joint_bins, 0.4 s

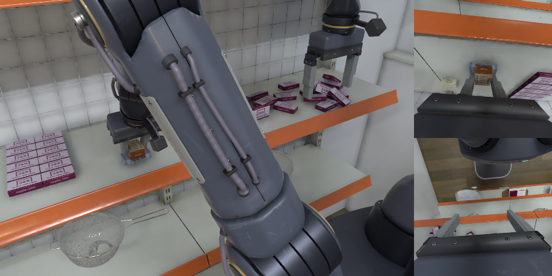R joints -25 0 3 108 -18 82 32, 324 -152 1131, 0 0 -100, 0 100 0, 110. L joints 4 17 5 112 -46 26 32, 514 242 1006, 50 0 -87, 0 100 0, 35. Torso joints 530. Camera -144 422 1422, 74 -42 -52, -50 -86 -2

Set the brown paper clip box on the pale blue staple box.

128 128 128 128 128 128 128 255 128 128 128 128 128 128 128 143 128
